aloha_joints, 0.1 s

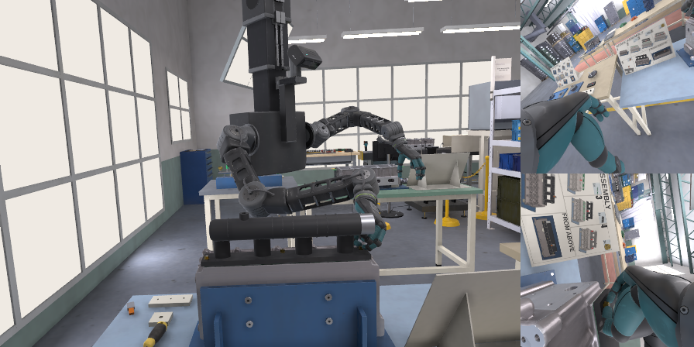R joints 48 20 -42 76 -13 -97 26, 666 -310 256, -14 -65 -75, 95 -29 7, 1, tips 17 34 104, 19 57 105, 7 44 71, -10 41 63. L joints 35 108 -41 130 83 -42 26, 431 398 349, 0 -1 -100, -99 17 0, 80, tips 15 1 124, 23 -95 125, 6 -95 126, -10 -40 66. Torso joints 405. Base. Camera 1209 -1083 583, -76 63 -12, 64 76 -5
[0.603, 1.892, -0.716, 2.267, 1.452, -0.728, 0.455, 0.84, 0.015, 0.001, 0.124, 0.023, -0.095, 0.125, 0.006, -0.095, 0.126, -0.010, -0.040, 0.066, 0.838, 0.345, -0.742, 1.324, -0.234, -1.691, 0.458, 0.01, 0.017, 0.034, 0.104, 0.019, 0.057, 0.105, 0.007, 0.044, 0.071, -0.010, 0.041, 0.063, 0.405, 0.000, 0.000, 0.000]

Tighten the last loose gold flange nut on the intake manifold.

[0.604, 1.891, -0.714, 2.266, 1.453, -0.731, 0.455, 0.84, 0.015, 0.001, 0.124, 0.023, -0.095, 0.125, 0.006, -0.095, 0.125, -0.010, -0.040, 0.066, 0.791, 0.458, -0.739, 1.469, -0.109, -1.560, 0.340, 0.01, 0.017, 0.032, 0.106, 0.018, 0.062, 0.108, 0.007, 0.044, 0.073, -0.010, 0.040, 0.066, 0.404, 0.000, 0.000, 0.000]
